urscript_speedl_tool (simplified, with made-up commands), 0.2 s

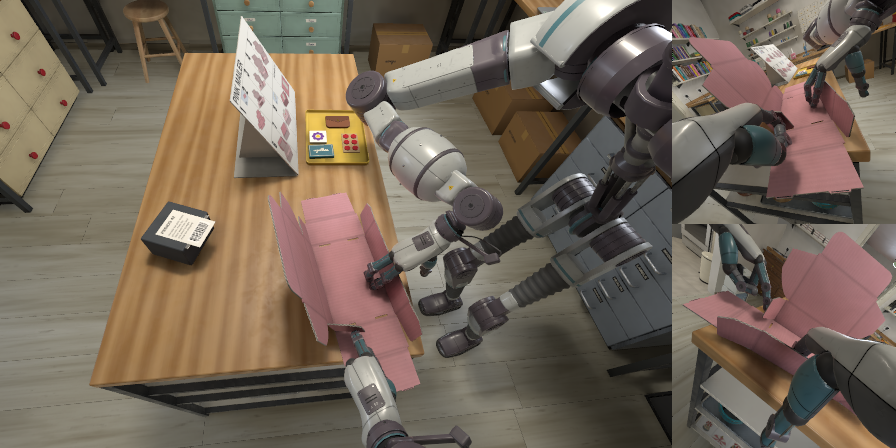R 203 738 350, -8 100 -3, -96 -9 -27, 119, tips 22 -14 152, 30 129 154, 6 131 154. L 109 730 125, 8 95 30, 52 22 -83, 0, tips 44 -96 117, 40 -135 150, 8 -50 80. Base. Camera 1574, 5 83 56, 100 -6 0

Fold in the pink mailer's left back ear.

right: speedl(in_tool([0.000, 0.000, 0.000, 0.00, 0.00, 0.00]), a=5)
right: rq_move(0)
right: set_thumb([0.000, 0.000, 0.000])
right: set_index([0.000, 0.000, 0.000])
right: set_middle([-0.004, -0.006, -0.003])
left: speedl(in_tool([0.059, -0.071, -0.002, -0.01, -0.39, -0.21]), a=5)
left: rq_move(255)
left: set_thumb([0.000, 0.000, 0.000])
left: set_index([0.000, 0.000, 0.000])
left: set_middle([0.000, 0.000, 0.000])
set_base([0.000, 0.000, 0.00])
